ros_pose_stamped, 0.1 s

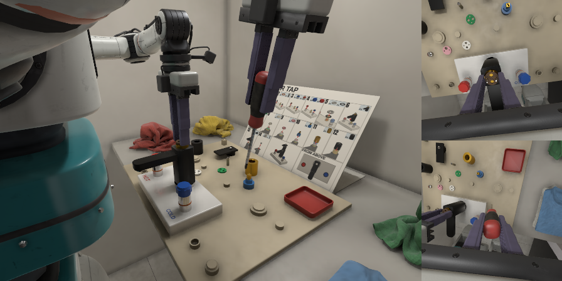R 395 -112 303, 0 21 -98, 0 -98 -21, 29. L 331 99 181, 0 0 -100, 0 -100 0, 30. Base. Camera 117 -397 382, 49 79 -36, 85 -53 -2
right_pose: {position: {x: 0.3953, y: -0.1115, z: 0.3025}, orientation: {x: -0.994, y: -0.001, z: 0.001, w: 0.107}}
right_gripper: {position: 0.0286}
left_pose: {position: {x: 0.3313, y: 0.0986, z: 0.1813}, orientation: {x: -1.000, y: 0.000, z: 0.000, w: 0.001}}
left_gripper: {position: 0.0300}
base: {forward: 0.0000, left: 0.0000, turn_left: 0.000}

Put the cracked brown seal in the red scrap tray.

right_pose: {position: {x: 0.3952, y: -0.1115, z: 0.3028}, orientation: {x: -0.994, y: -0.001, z: 0.001, w: 0.107}}
right_gripper: {position: 0.0003}
left_pose: {position: {x: 0.3313, y: 0.0986, z: 0.1846}, orientation: {x: -1.000, y: 0.000, z: -0.001, w: 0.002}}
left_gripper: {position: 0.0250}
base: {forward: -0.0002, left: 0.0000, turn_left: 0.000}
